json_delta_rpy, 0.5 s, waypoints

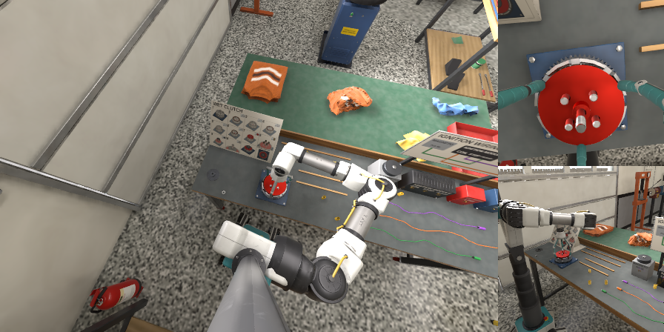R 373 11 78, 0 0 -100, -49 -87 0, 122, tips 0 -66 199, 57 34 199, -60 36 199. Base. Camera 31 18 1115, 34 15 -93, 41 -91 0

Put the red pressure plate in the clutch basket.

{"arm": {"position": {"x": -0.1, "y": 0.5, "z": 0.2}, "grip": 0.76, "thumb": {"thumb_x": 0.0, "thumb_y": -7.1, "thumb_z": 0.0}, "index": {"index_x": 5.6, "index_y": 3.0, "index_z": 0.2}, "middle": {"middle_x": -4.9, "middle_y": 2.4, "middle_z": 0.2}}}
